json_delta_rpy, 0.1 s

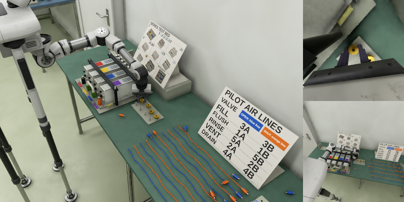R 687 -341 22, 7 11 -99, 85 -53 0, 29. Base. Camera 53 -1466 1082, 41 65 -64, 85 -53 1

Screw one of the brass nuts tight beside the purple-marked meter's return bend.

{"arm": {"position": {"x": 0.4, "y": 0.8, "z": 18.3}, "grip": 0.00}}
